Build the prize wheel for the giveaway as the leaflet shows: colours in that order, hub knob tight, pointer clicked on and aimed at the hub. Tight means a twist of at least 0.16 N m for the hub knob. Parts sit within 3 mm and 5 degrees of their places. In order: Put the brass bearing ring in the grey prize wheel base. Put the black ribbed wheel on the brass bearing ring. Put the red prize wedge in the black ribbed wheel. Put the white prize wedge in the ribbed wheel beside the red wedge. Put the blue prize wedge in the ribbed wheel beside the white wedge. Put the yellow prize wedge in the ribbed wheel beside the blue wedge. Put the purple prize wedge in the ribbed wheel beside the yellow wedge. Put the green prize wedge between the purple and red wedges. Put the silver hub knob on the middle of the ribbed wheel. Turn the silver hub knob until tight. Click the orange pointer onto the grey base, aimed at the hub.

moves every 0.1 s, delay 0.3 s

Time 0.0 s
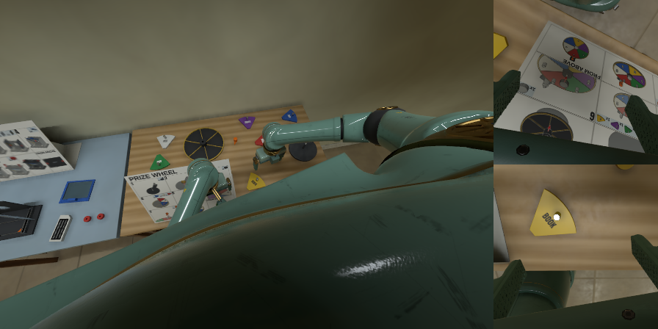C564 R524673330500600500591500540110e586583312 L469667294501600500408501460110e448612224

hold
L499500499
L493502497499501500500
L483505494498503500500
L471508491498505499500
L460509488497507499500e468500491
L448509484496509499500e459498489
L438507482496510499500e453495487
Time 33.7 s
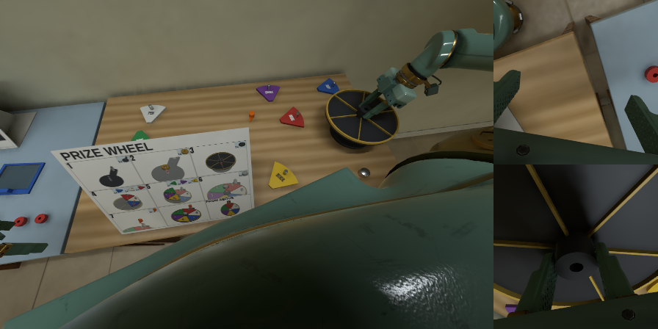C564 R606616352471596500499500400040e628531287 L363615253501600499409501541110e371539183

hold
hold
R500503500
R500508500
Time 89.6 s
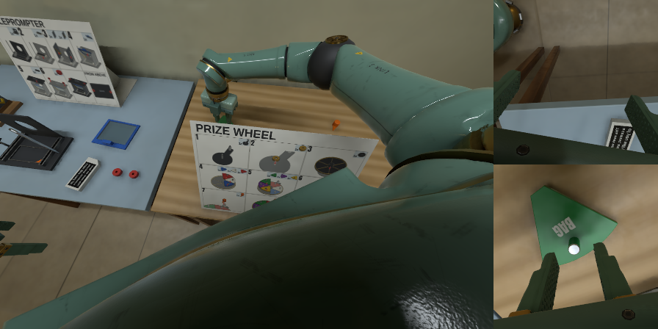C564 R478630355500600500594500465038e545557331 L363614253501600499409501541110e371539183

R501520500
R501514500
R500507500
hold
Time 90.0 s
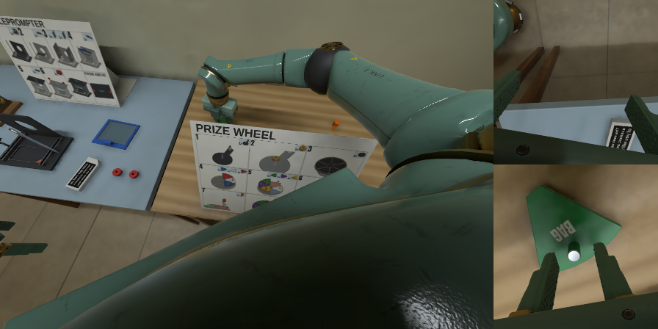C564 R478637354500600499593500465038e543561329 L363614253501600499409501541110e371539183

hold
R500500500500500499462
hold
hold
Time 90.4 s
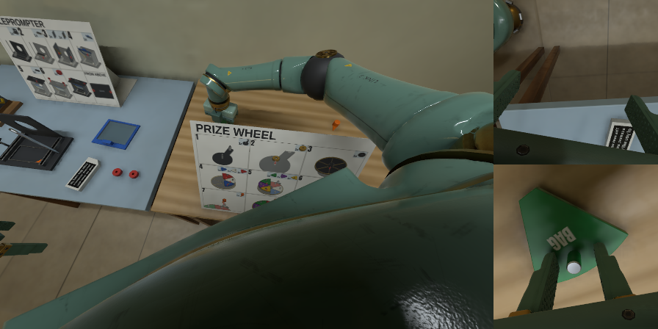C564 R478640354500600500594500465038e542562329 L363614253501600499409501541110e371539183

hold
hold
hold
hold
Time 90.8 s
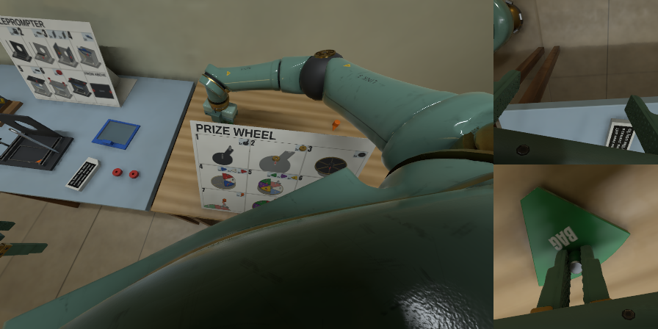C564 R478640354500600500594499465013e542562329 L363614253501600499409501541110e371539183

hold
R500499499
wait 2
R500499500
hold
R500497500
R500486500e505496502
R500473500
R500456500
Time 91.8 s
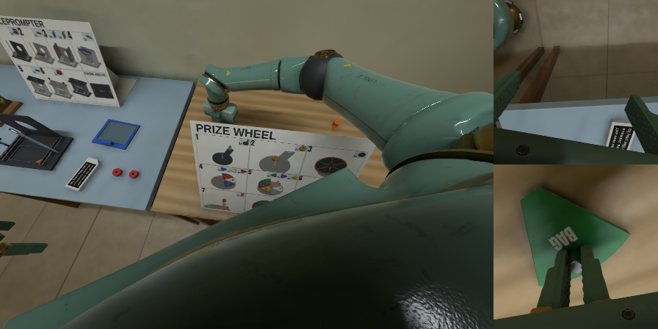C564 R478640354501600499594499465013e542562329 L363614253501600499409501541110e371539183

R503444501500500500500
R515446507
R529455513
R542464518
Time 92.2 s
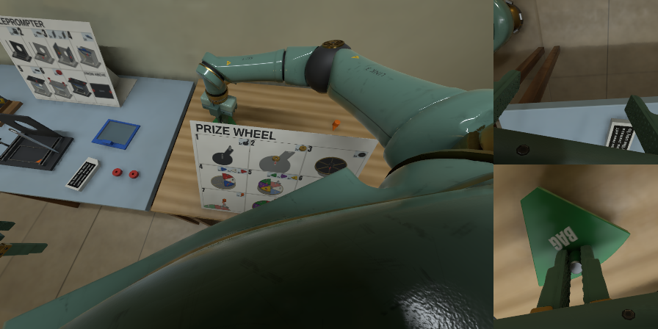C564 R478626354500600500594500465013e546553332 L363614253501600499409501541110e371538183

R549469521
R551470521
R548470521
R539474517
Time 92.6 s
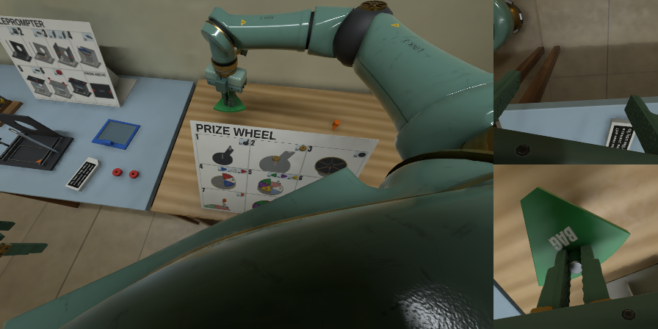C564 R491608360500600500594500465013e561542334 L363614253501600499409501541110e371538183

R528481513
R515490507
hold
R501499501
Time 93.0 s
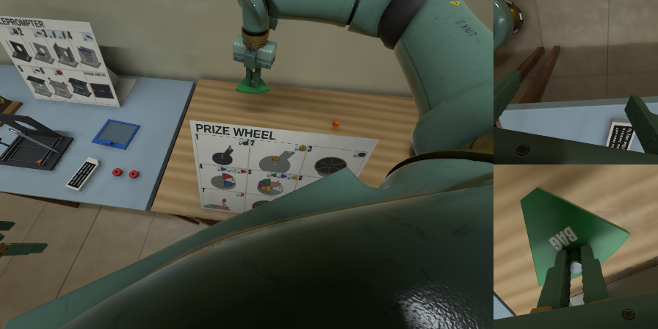C564 R509596368500600500594500465013e573535333 L363614253501600499409501541110e371538183

hold
hold
B498496497
B495489492
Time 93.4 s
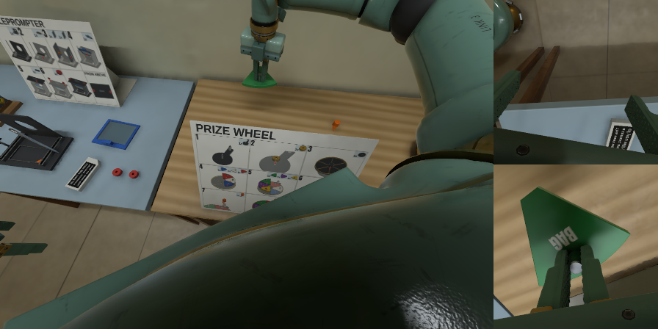C564 R511595370500600500594500465013e574535333 L363614253501600499409501541110e371538183

B491480486
B488473480
R503500499500500501500 B484466475
R501499499 B482461471
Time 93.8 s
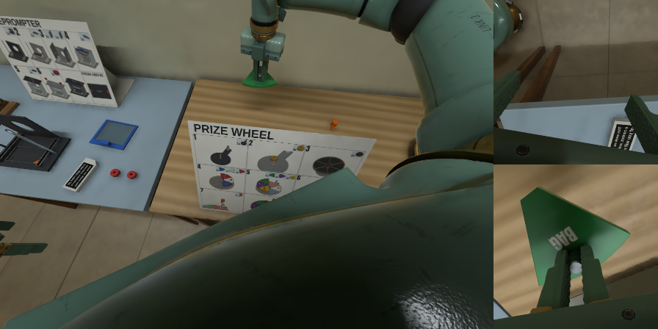C564 R512595370501600500594499465013e577535332 L364615253502600499409502541110e373538184

B480456468
B478454467
B478453466
B478454466
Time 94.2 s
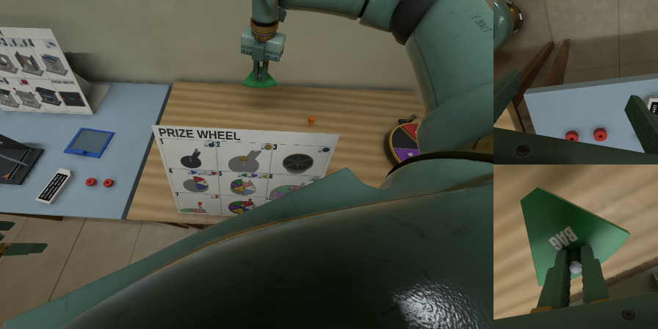C564 R511595370500600500594500465013e578535332 L363614253501600499409501541110e374538185

B479456468
B481459471
B484464475
B487471479
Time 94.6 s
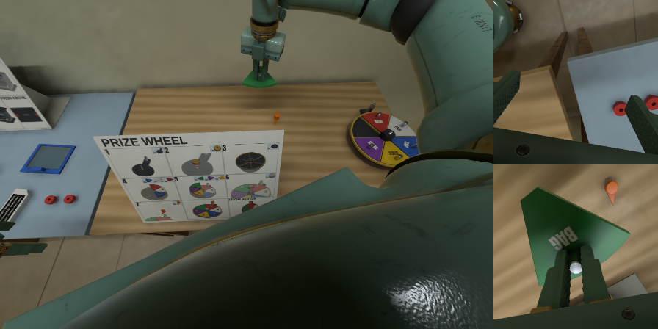C564 R511595370500600500594500465013e578535332 L363614253501600499409501541110e373539185

B490479485
B494487491
hold
hold
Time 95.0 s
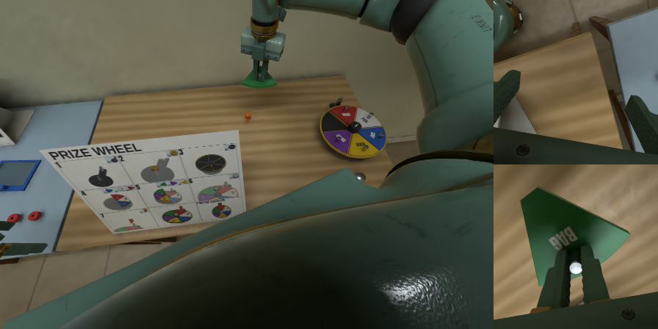C564 R511595370500600500594500465013e575535332 L363614253501600499409501541110e371539184

hold
hold
hold
hold
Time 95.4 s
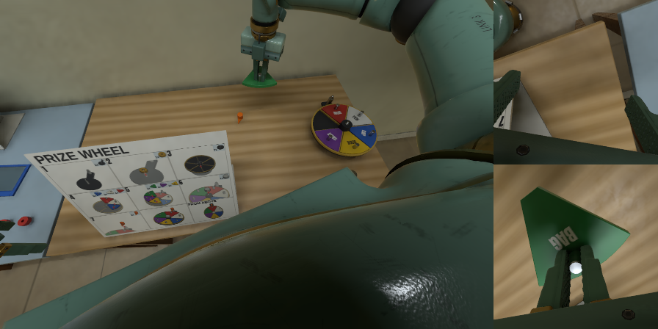C564 R511595370500600500594500465013e574535333 L363614253501600499409501541110e371538183

hold
R508501498500507500500
R518504496499515500500
R529508494499525500500
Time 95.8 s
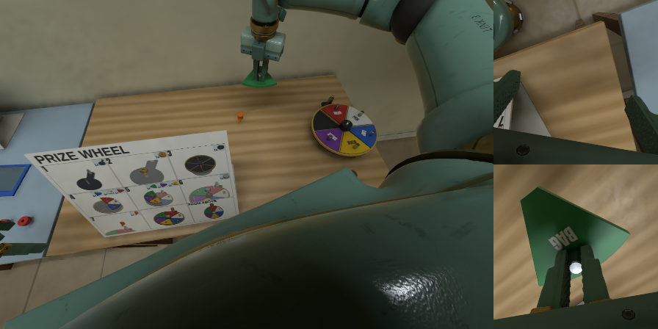C564 R511595370500600500594500465013e574535333 L363614253501600499409501541110e371538183

R536511493498532500500
R539513492498536501500
R538513493498536501500
R540513494498537501500
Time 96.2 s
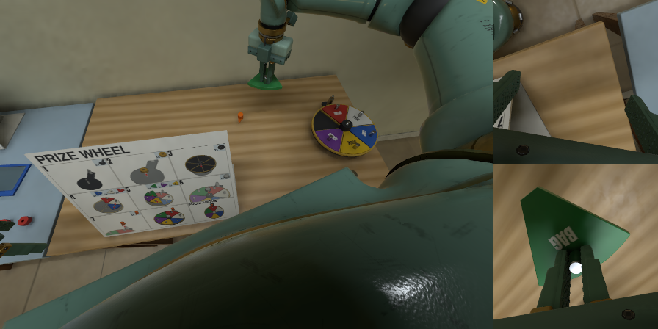C564 R520597368500600499581500441013e584537330 L363614253501600499409501541110e371538183

R542513495499537501500
R542514494499536501500
R542515494499536501500
R542514494499537501500
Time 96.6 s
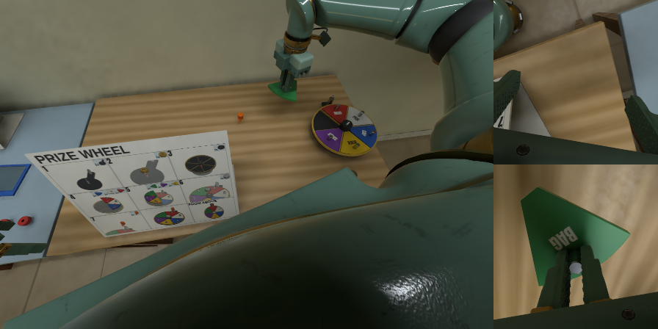C564 R537603365497600497538498408013e598541322 L363614253501600499409501541110e371538183

R542514493499537501500
R539512493500537501500
R535512493500536501500
R529512494500532502500
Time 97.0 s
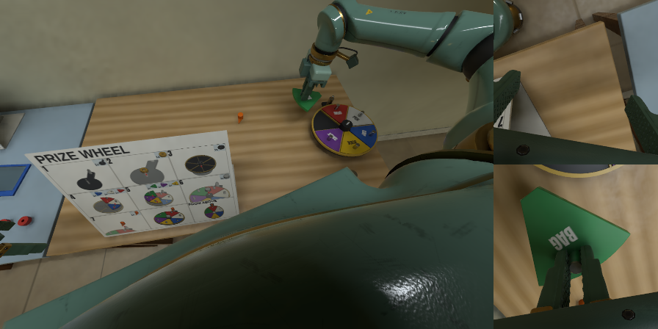C564 R555609363494600498485498401013e611543312 L363614253501600499409501541110e371538183

R524513495500527502500
R519517497500516501500
R515519498500506500500
R508513499
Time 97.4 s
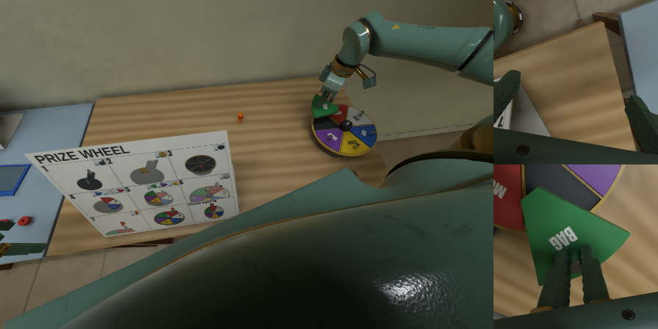C564 R569615361491600502440496420013e618542304 L363614253501600499409501541110e371538183

hold
hold
R500499500
R501501500
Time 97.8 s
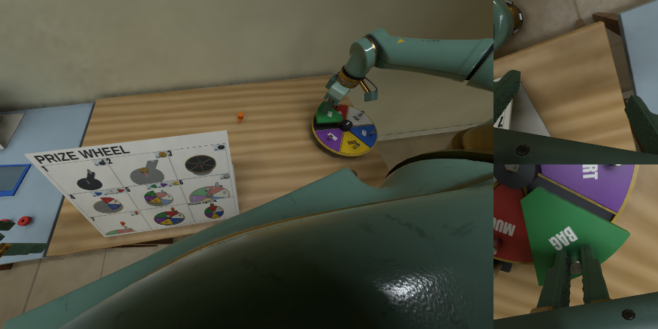C564 R574621360491600503432496427013e619543303 L363614253501600499409501541110e371538183

R501509500
R501517500501500500500
R500519500
R501516499
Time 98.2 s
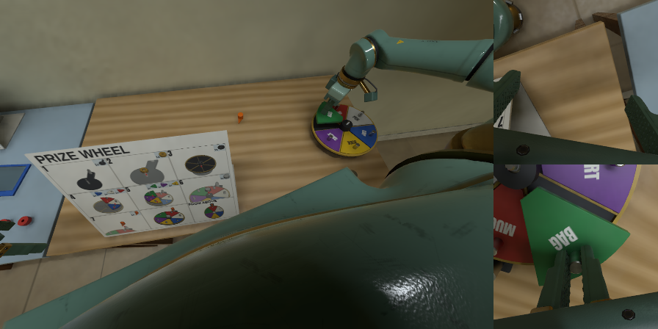C564 R574623360491600502432496427013e619543303 L363614253501600499409501541110e371538183

R502510498500500499500
R503505498499500498500
R502505499498500495500
R500506500497500493500
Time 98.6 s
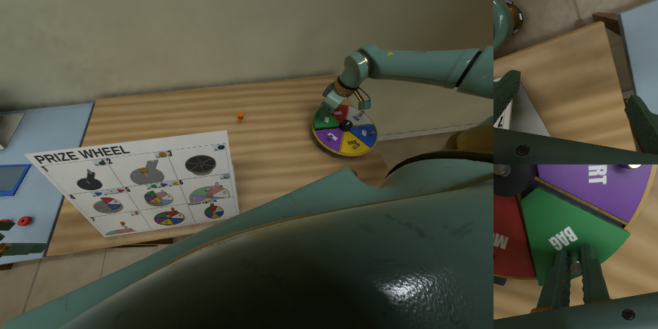C564 R575630360492600503432497427013e618545304 L363614253501600499409501541110e371538183

R499504500498500494500
hold
hold
hold
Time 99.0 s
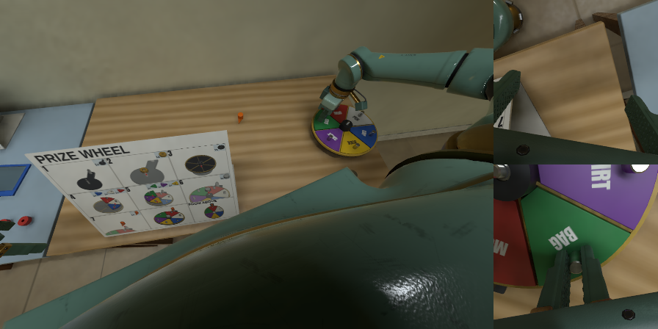C564 R575632359500600500432500427013e615547307 L363614253501600499409501541110e371538183

R500499500
hold
R500499500500500500514
R500500500500500500512
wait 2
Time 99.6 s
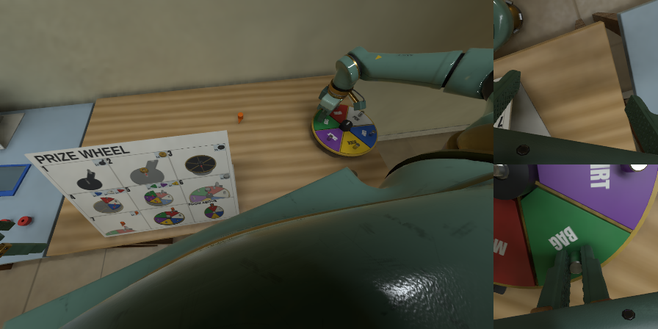C564 R575632359500600500432500427013e615547307 L363614253501600499409501541110e371538183

R500492499
R500479499
R504471490500496500500
R509470475500489500500
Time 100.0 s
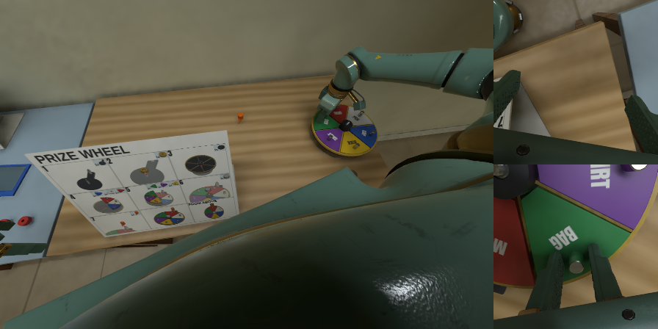C564 R575632359500600500432500427027e615547307 L363614253501600499409501541110e371539183

R514478459500480500533
R518489447499471500500
R520497439499466500500
R522499436499466500500e521475452
